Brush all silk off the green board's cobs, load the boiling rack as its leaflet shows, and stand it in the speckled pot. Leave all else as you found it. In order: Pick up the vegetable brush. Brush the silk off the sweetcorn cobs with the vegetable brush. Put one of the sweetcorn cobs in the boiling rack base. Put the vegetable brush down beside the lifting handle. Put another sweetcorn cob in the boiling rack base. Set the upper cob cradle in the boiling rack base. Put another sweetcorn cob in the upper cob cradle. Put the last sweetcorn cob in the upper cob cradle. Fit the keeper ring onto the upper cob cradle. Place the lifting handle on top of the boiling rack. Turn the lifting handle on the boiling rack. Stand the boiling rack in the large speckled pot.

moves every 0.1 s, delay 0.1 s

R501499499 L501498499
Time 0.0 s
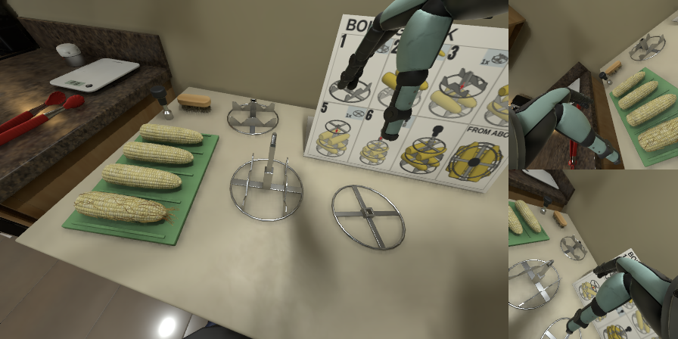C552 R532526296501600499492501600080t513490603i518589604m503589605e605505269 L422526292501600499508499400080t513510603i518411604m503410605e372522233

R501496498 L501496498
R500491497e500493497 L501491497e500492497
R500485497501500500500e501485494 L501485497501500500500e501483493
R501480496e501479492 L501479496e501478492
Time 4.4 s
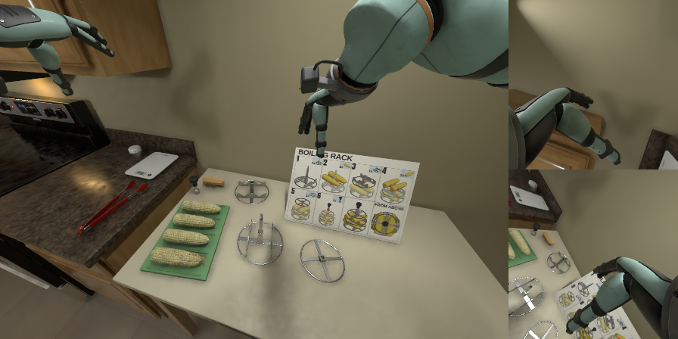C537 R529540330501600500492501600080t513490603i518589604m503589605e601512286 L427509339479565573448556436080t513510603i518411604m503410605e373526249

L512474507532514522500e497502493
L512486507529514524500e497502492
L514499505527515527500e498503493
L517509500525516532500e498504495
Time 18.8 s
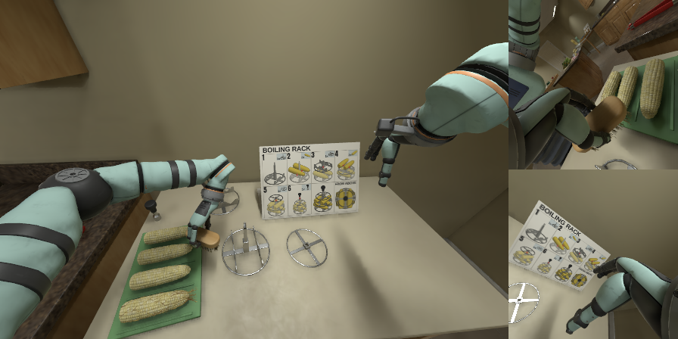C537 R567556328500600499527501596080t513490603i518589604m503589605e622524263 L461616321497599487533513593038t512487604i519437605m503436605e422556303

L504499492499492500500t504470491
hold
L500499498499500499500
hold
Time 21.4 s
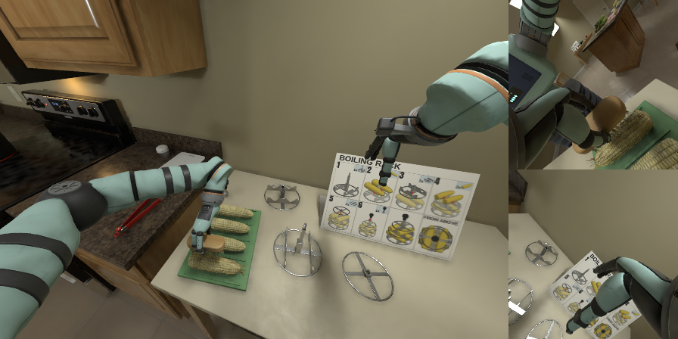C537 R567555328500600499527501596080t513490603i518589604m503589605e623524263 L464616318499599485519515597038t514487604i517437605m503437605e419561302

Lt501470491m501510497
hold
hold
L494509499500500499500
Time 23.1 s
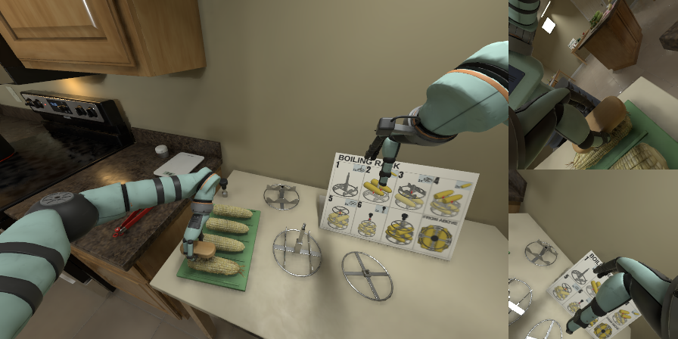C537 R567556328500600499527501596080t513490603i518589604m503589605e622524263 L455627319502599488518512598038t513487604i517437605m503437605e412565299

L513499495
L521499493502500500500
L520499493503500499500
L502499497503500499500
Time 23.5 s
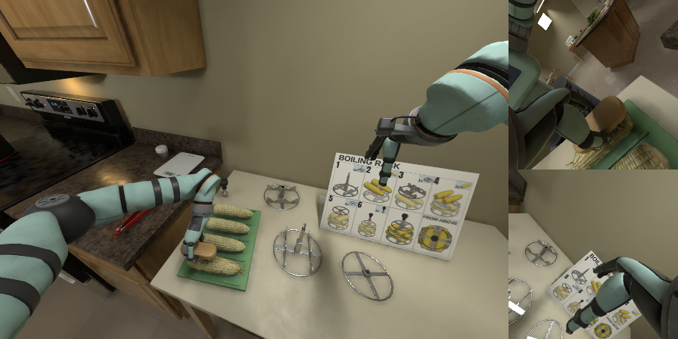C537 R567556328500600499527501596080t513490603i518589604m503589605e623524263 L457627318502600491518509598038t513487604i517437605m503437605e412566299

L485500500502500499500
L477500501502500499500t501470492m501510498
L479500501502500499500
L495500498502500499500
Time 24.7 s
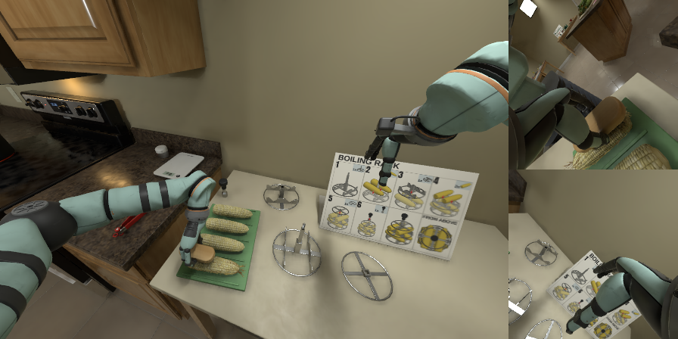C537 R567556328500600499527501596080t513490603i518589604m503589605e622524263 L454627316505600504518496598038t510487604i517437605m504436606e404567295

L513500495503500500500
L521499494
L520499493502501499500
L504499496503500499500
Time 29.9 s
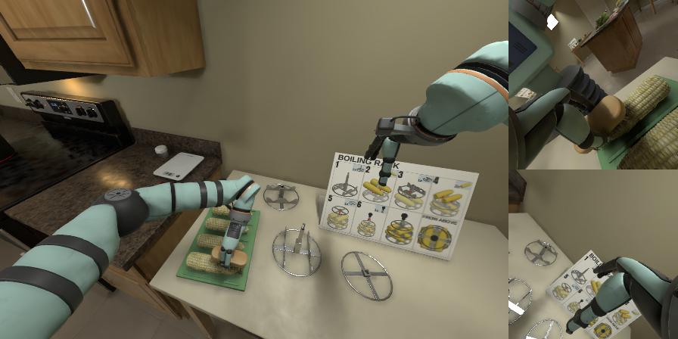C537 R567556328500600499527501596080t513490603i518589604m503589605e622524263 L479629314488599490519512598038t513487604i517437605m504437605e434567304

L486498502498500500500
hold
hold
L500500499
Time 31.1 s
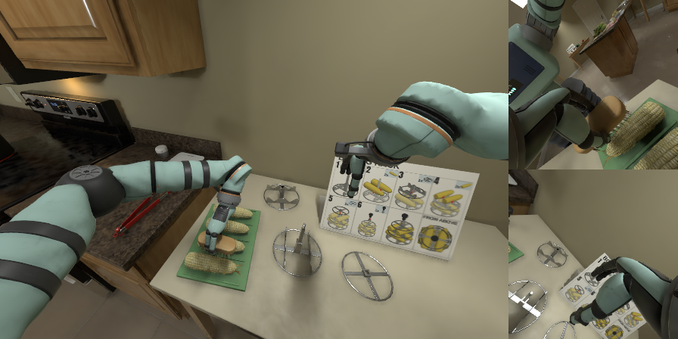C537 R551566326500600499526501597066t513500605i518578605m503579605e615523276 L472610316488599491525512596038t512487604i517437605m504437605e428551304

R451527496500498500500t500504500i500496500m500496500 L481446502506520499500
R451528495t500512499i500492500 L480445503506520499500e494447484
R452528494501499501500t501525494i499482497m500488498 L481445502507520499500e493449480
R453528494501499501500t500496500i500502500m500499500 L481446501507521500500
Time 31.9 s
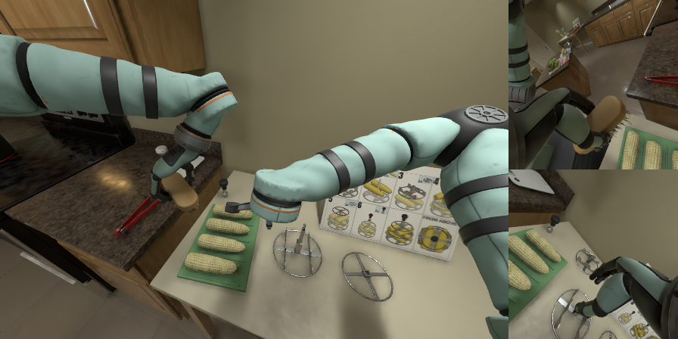C537 R508593322501600499523501597049t513509605i517571606m503572605e574530310 L456563320495598517576492565038t512487604i517437605m504437605e421505286

R452526494e444505504 L481445502507520499500
R453528495500498501500e447512501 L481446501507520500500e496486479
R453526496e450513497 L482444502508521500500e489478465
R454527496e452521495 L482446502508521499500e490478462
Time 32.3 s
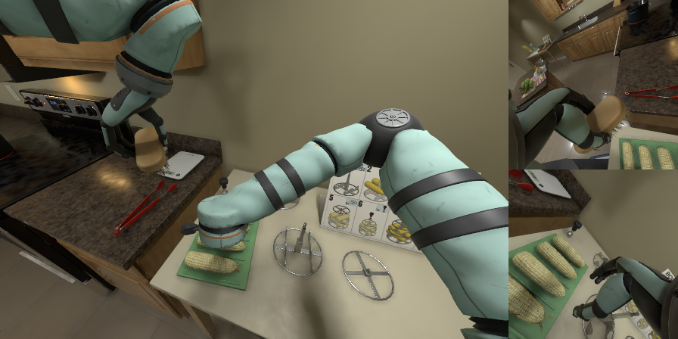C537 R487604320501600499521501598053t513507605i517572606m503573605e548532312 L449538322504596528592485538038t512487604i517437605m504437605e416492270

R457525495501499501500e457525493 L483445500507520499500e487488470
R461523495501498501500 L482447501507520499500e486496477
R468518497 L482448504508519499500
R478512498 L484450505507519499500
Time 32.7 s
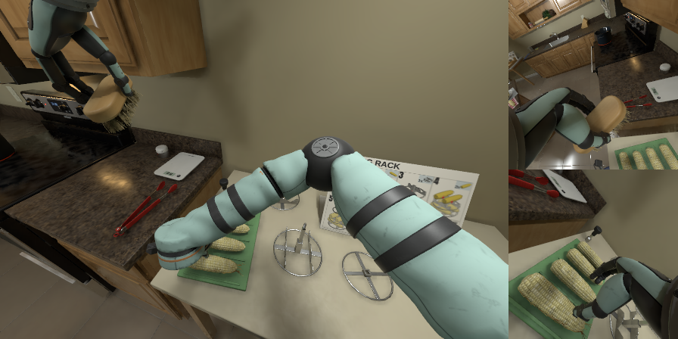C537 R467618318502600499520501598053t513506605i517572606m503573605e528543309 L441515324517592535598481505038t512487604i517437605m504437605e410487256

R490505499 L488457504506517500500
L493466502505513500500
L498480500503507500500t503470492i501520495m499510497
R502498500
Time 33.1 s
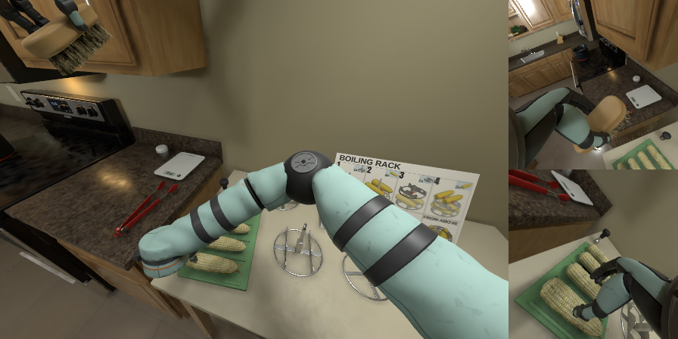C537 R461621317501600499519500598053t513506605i517572606m503573605e523546307 L435496326527589537595480478038t512487604i517437605m504437605e408486250

hold
L501499499501499500500
hold
hold
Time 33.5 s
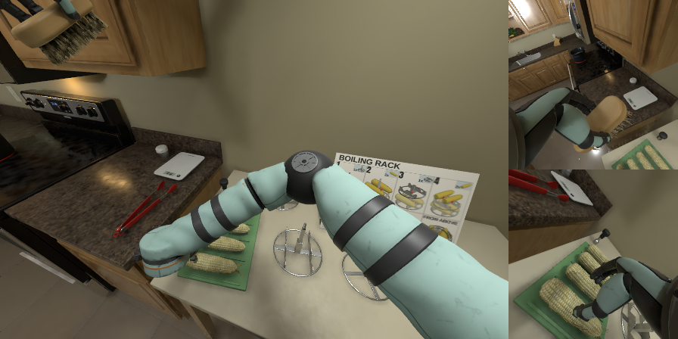C537 R461621317501600499519501598053t513506605i517572606m503573605e523546307 L435495326528588538595480477038t512487604i519438605m503437605e408486249

hold
hold
L503498499
R502498499 L504498499
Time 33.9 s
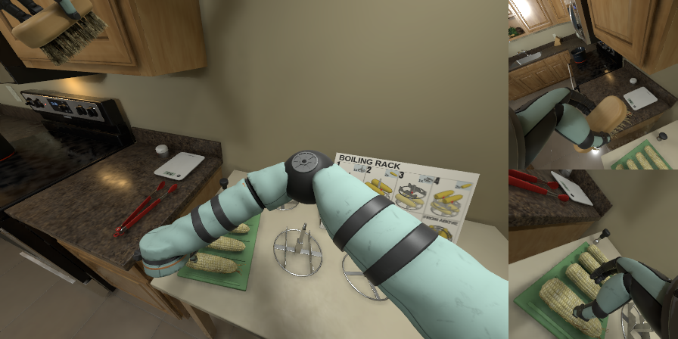C537 R461621317501600499519500598053t513506605i517572606m503573605e523546307 L435495326528588538595480477038t512487604i519438605m503437605e408486249

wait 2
L502498498
hold
R501500499
R498510498500501500500
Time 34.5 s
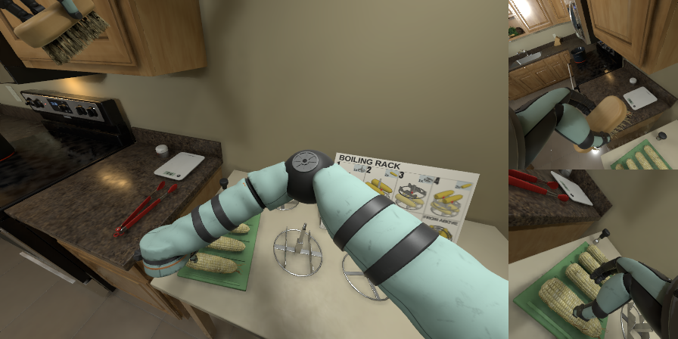C537 R461621317501600499519500598053t513506605i517572606m503573605e523546307 L435495326528588538595480477038t512487604i519438605m503437605e408486250

R495522497500503500500
R496526498
R499525498 L501498499
R501524498
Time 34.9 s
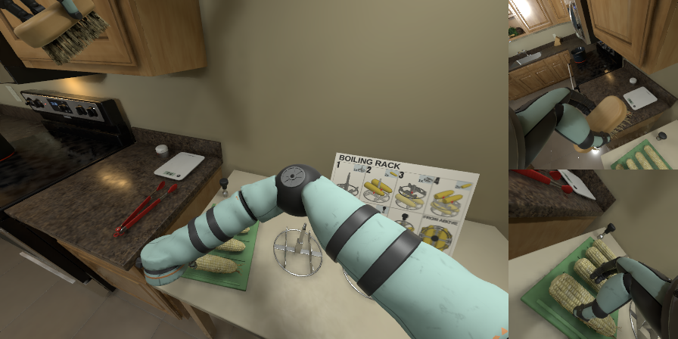C537 R460631317501600499522501598053t513506605i517572606m503573605e520552305 L435495326528588538595480477038t512487604i519438605m503437605e408486250

R501520498
R501512498
Re502507500
hold
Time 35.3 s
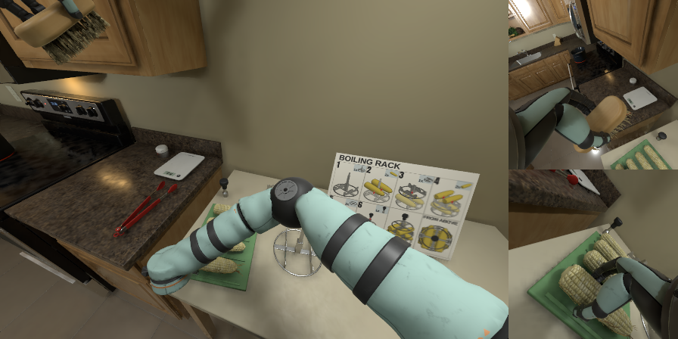C537 R459639316501600499522501598053t513506605i517572606m503573605e518559304 L436495326528588538595480477038t512487604i519438605m503437605e408486250

R501498499
Ri500499500m500498500
Rt500503500i500496500m500495500
hold
Rt500504500i500496500m500495500
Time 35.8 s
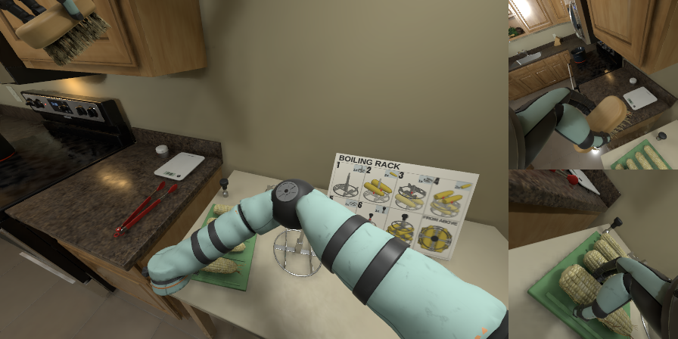C537 R459639317501600499522501598052t513507605i517571606m503571605e519560304 L435495326528588538595480477038t512487604i519438605m503437605e408486250

Ri500496500m500495500
Rt499504500i500495500m500495500
Ri500495500m500501500
Rt500499500i500494500
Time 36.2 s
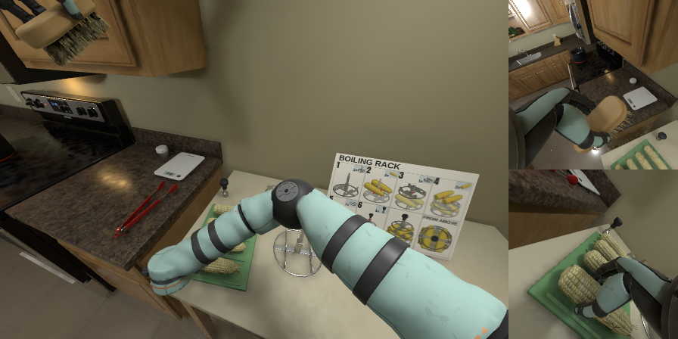C537 R459639317501600499522501598043t513510605i517565606m504566606e519560304 L435495326528588538595480477038t512487604i519438605m503437605e408486250

Rt500506499i500496499m500497499
Rt502523495i500485497m500490498
Rt504539487i499477492m500485496 Lt504469492i499520494
Rt505543483i499473490m500485495
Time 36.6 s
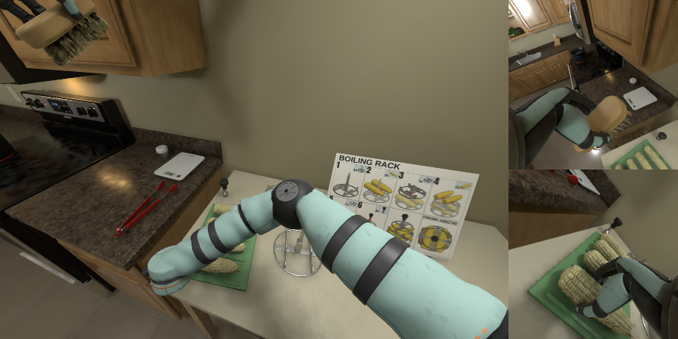C537 R459639317501600499522501598038t513512604i518563605m503565605e519560304 L435495326528588538595480477038t512487604i519438605m503437605e408486250

Rt504542483i499471489m500483495
Rt504541483i500471489m501483495
hold
hold
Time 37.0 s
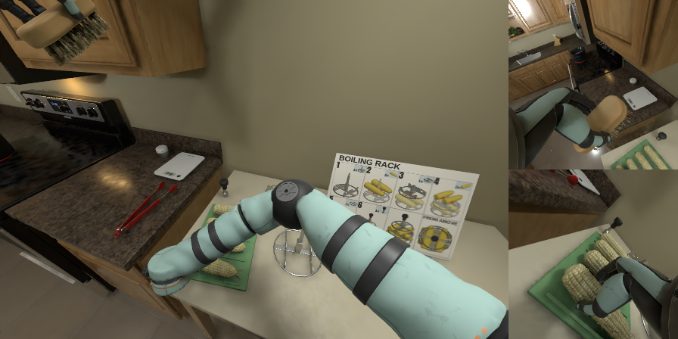C537 R459639317501600499522501598034t514515604i513562605m502562605e519560304 L435495326528588538595480477038t513487605i519438605m503437605e408486250

R501496499
R501486499
R501472499
R501459501499501502500t502541482i502471489e504466503
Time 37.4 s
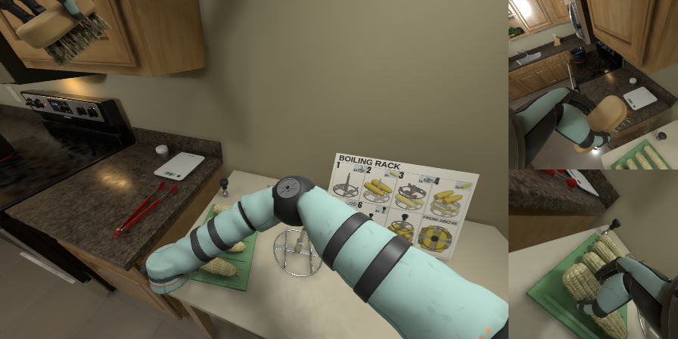C537 R459635316501600499522501598035t514515604i515562605m503563605e519558304 L435495326528588538595480477038t513487605i519438605m503437605e408486250

R501450503497502504500
R501446508494505509500
R502447513491508515500
R504449518489509520500i497473490m499483494
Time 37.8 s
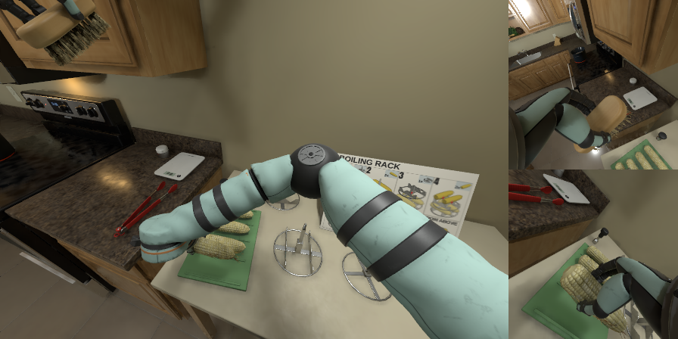C537 R459614319489599493527509596035t512515604i520561605m505563606e525544307 L436495326528588538595480477038t513487605i519438605m503437605e408486250

R504449521488510522500
R503450520488511522500e538503510
R502450519488511522500e533507508
R501451519488510522500
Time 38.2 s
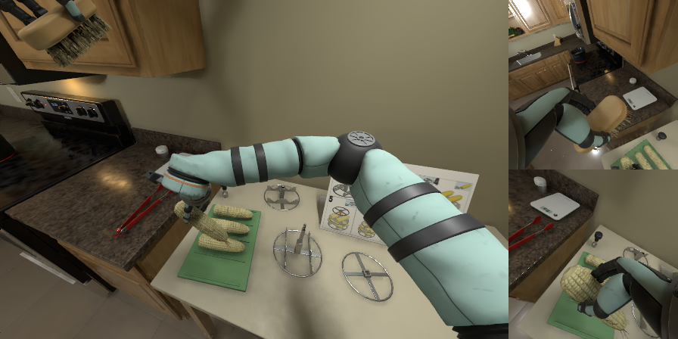C537 R459592328456587480534536587034t510515604i520560605m504564606e542541313 L435495326528588538595480477038t513487605i519438605m503437605e408486249

R500452519488510522500t507541483
R500451519488511522500
R501452517488510522500
R502452516488510523500t508541482m500482493
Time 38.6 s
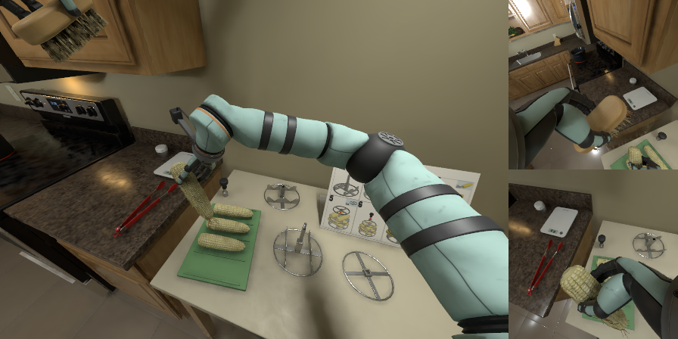C537 R457570336426563476530563572034t510515604i521560605m504564606e553542314 L435494326528588538595480477038t513487605i519438605m503437605e408485249

R502452517488511523500
R500453517488511522500
R499455516488510522500e499512501
R498454516489510523500t508541482i496473489
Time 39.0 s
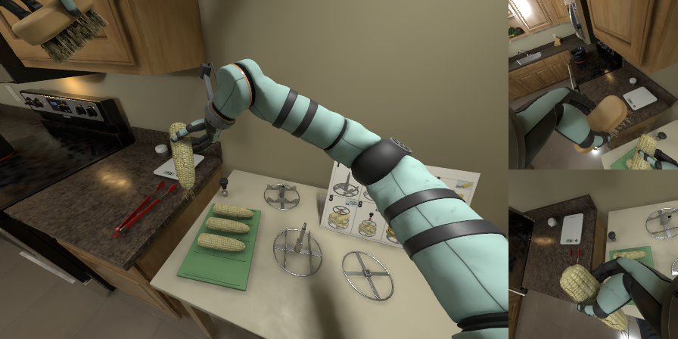C537 R457548344406530481515583554034t512515604i521560605m505563605e557545315 L435494326528588538595480477038t513487605i519438605m503437605e408485249

R498453517489511523500
R498455516489510521500
R498459513490509519500
R498467509492507516500i503472490m501485495
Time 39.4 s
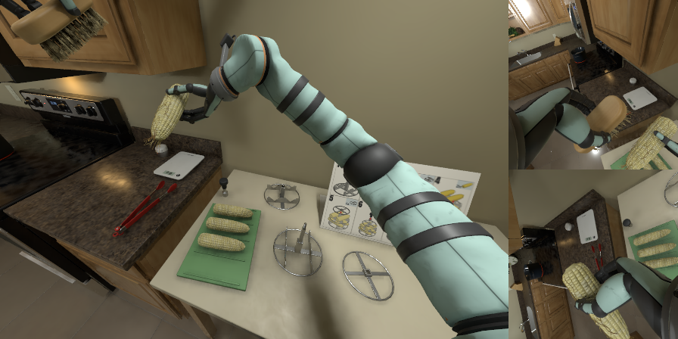C537 R455527352400495494493592538033t517515604i514561605m503561605e554547315 L435494326528588538595480477038t513487605i519438605m503437605e408485249

R499477505494506511500
R501487502497503506500t500541482
hold
hold
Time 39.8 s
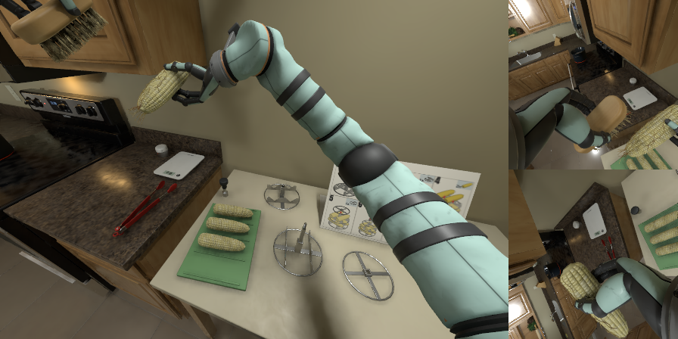C537 R454519355402481501482593532034t515515604i521561605m505562605e552547315 L435494326528588538595480477038t513487605i519438605m503437605e408485249

Lt502469491i498520494m501510497
hold
R501498497t506540483i495472489m499482493
R500498497
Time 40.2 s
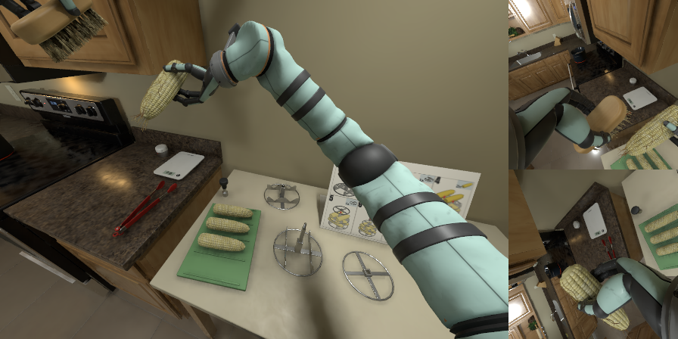C537 R454519355402481501482593532034t512516604i522561605m505564605e552547314 L435494326528588538595480477038t513487605i517438605m503437605e408485249

hold
hold
hold
L513504499501501508500
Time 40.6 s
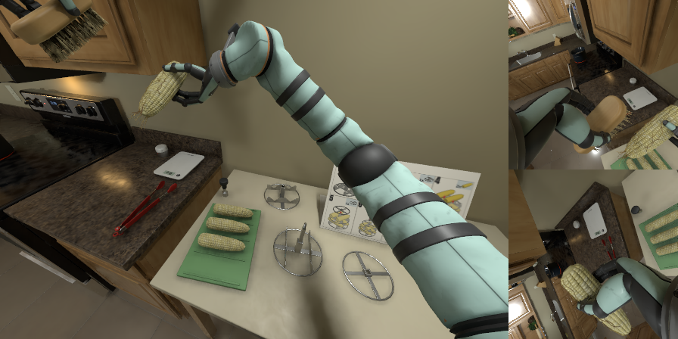C537 R454519355402481501482593532034t513515604i518561605m504563605e552547315 L435494326528588538595480477038t513487605i517437605m503437605e408485249

L525510501502501517500
R503498498 L535513502504501523500
Rt506540483m500483494 L541516503504501526500
L536517503504500524500
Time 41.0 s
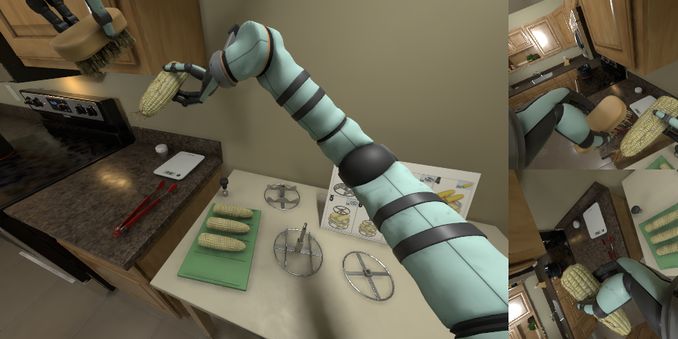C537 R454519355402481501482593532034t513515604i518561605m504563605e552547315 L446500327503591541597508475037t513487605i517438605m503437605e416482250

L527515503503500520500
L514513505502501512500
L504512507501501505500
L499512509
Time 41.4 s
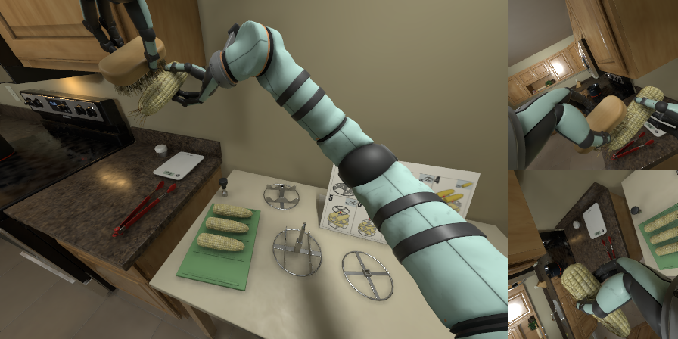C537 R454519355402481501482593532034t514515604i518561605m504563605e551547315 L454507330480587545591533476037t513487605i517438605m503437605e428480254

L497511509
L499505504
L501500500
hold
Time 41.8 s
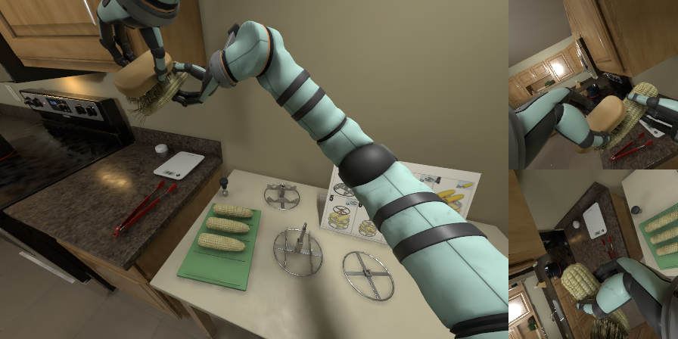C537 R454519355402481501482593532034t514515604i518561605m504563605e552547314 L454511333480587545591533476037t513487605i517438605m503437605e430481257

hold
hold
hold
L499498499
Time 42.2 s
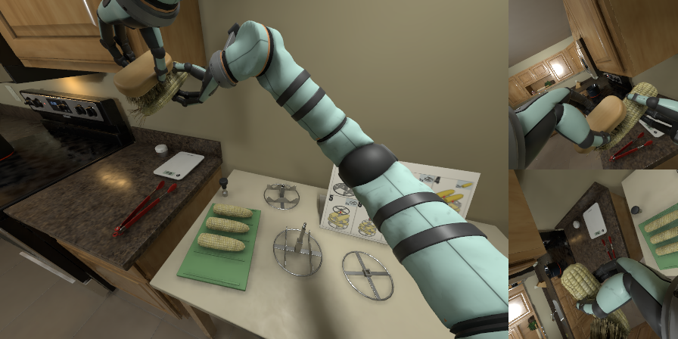C537 R454519355402481501482593532034t514515604i518561605m504563605e552547315 L454511334480587545591533476037t513487605i517438605m503437605e429481257

L498498499
L498498498t501469491
hold
hold
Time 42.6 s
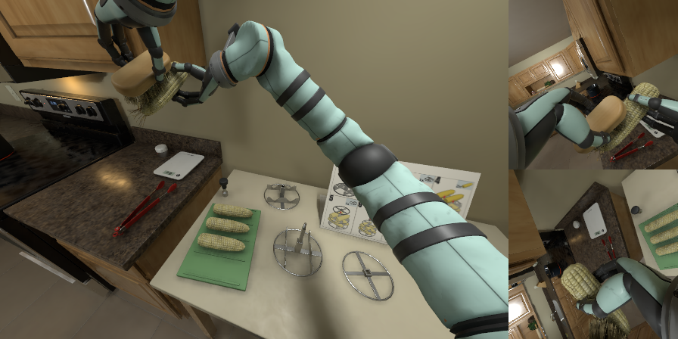C537 R454519355402481501482593532034t514515604i518561605m504563605e552547314 L453511334480587545591533476037t512487605i517438605m503437605e429481257

hold
L500500497
L498503490500500499500
L496506483500500498500
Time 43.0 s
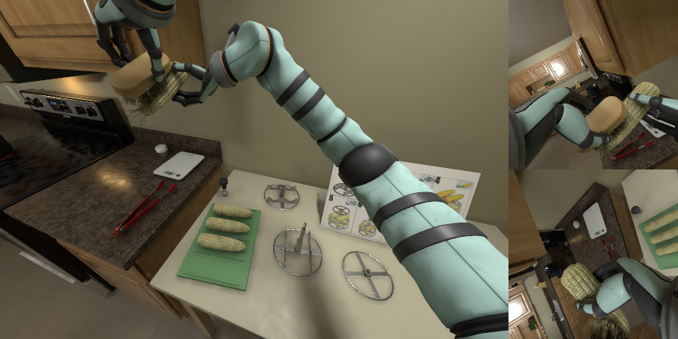C537 R454519355402481501482593532034t514515604i518561605m504563605e552547314 L453511333480587545591533476037t511487605i517438605m503437605e428481257

L494507480500500497500
L495506484499500496500
Rt503540483 L498499498499500496500
L501492512499500496500
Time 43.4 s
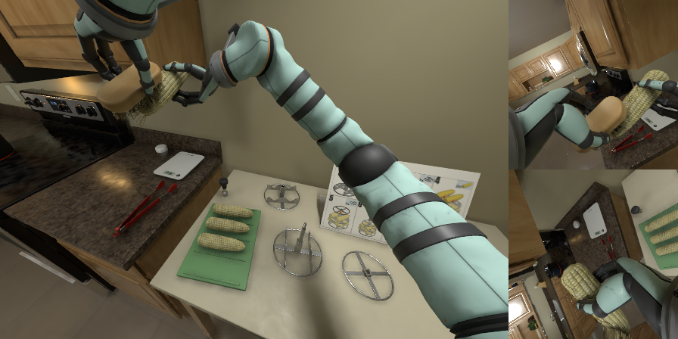C537 R454519355402481501482593532034t514515604i518561605m504563605e552547315 L451514327485588545593528475037t511487605i517438605m503437605e423481254

L503490518499500497500t504470491
L503492515500500497500
L500499500500501497500
L496505485500501497500
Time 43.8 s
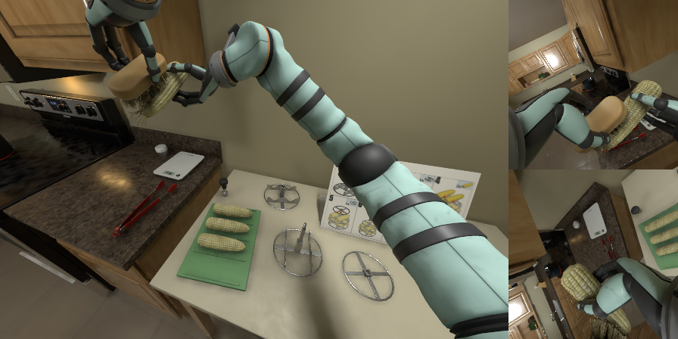C537 R454519355402481501482593532034t513515604i518561605m504563605e551547314 L452512333490589543594523475037t512487604i517438605m503437605e424482257

L494507479500500497500
L494505483500500496500
L498499498500500496500
L502493513499500497500
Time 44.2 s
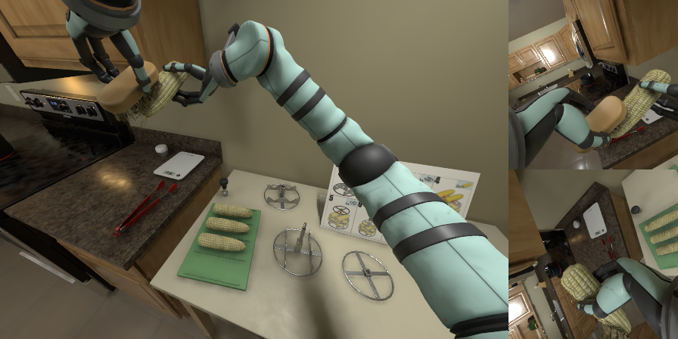C537 R454519355402481501482593532034t513515604i518561605m504563605e552547315 L450515327495590544595518474037t512487604i517438605m503437605e418483254

L504491519499501497500
L503492515500501497500
L499498499500500497500
L496504485500500496500
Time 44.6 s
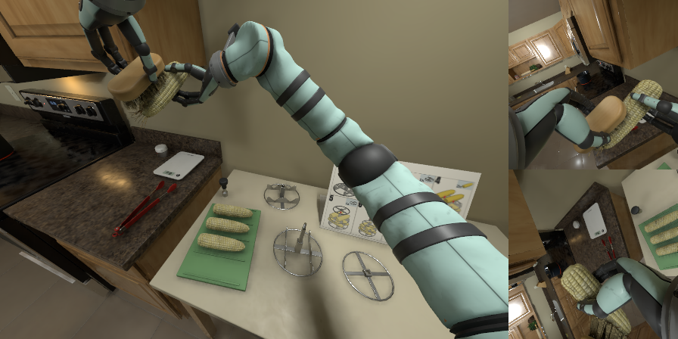C537 R454519355402481501482593532034t513515604i518561605m504563605e551547314 L450512333500591542595513473037t512487604i517438605m503437605e419484257

L494507479500501496500
L495506483500500497500
L498499498499500497500
L501493513498500496500
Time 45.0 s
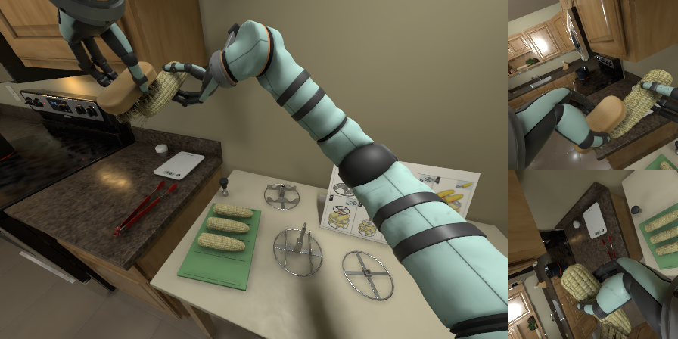C537 R454519354402481501482593532034t513516604i518561605m504563605e552547315 L449515327504590543596509473037t512487604i517438605m503437605e413485255

L501491520497501493500
L499492517497502489500
L494499501497501487500
L490505486497501488500
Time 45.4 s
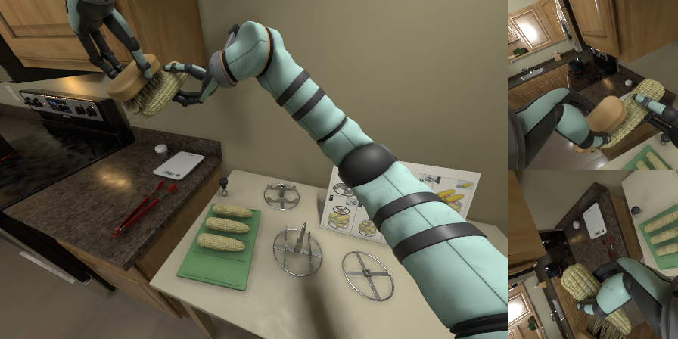C537 R454519355402481501482593532034t513516604i518561605m504563605e551547314 L448513334517591538596494471037t512487604i517438605m503437605e412487258

L490507480497502488500
L492507484496502487500
L495501500495502488500
L497495516495502488500
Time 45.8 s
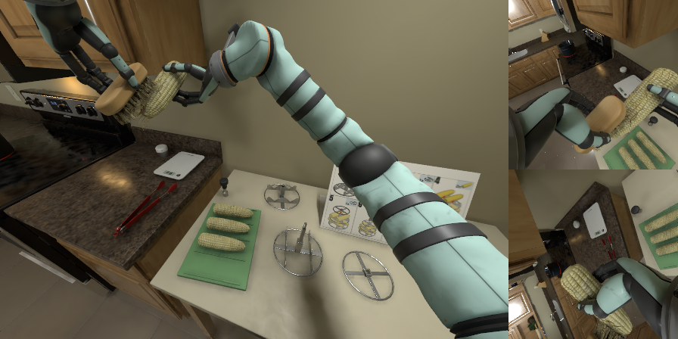C537 R454519355402481501483593532034t512516604i518561605m504563605e552547315 L445516329536588532592474470037t512487604i517438605m503437605e402492256

L499494522496502488500
L498496517497501488500
L495502501497501488500
L494506487497502489500
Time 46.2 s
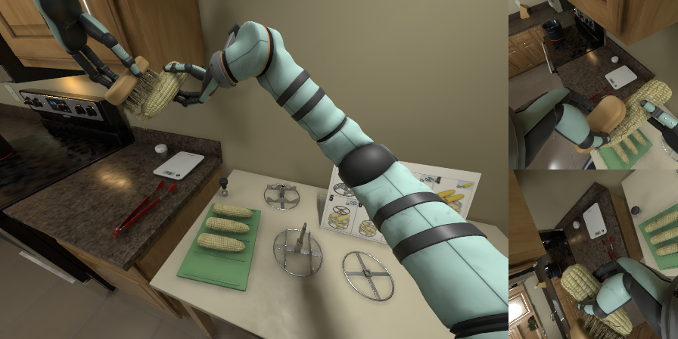C537 R454519355402481501482593532034t512516604i518561605m504563605e552547314 L444515336552581526584455470037t512487604i517438605m503437605e400496260

Rt506540483m500482493 L496503487499501493500
L499500494500500498500
hold
hold
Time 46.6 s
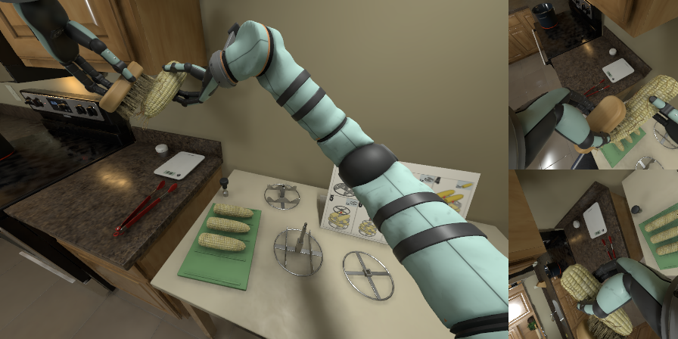C537 R454519355402481501483593532034t513516604i518561605m504563605e553547315 L442517333559577524580448470037t512487604i517438605m503437605e396499259

L503499499499500499500
L499503491499501495500
L497505486499502491500
L497500497498503489500
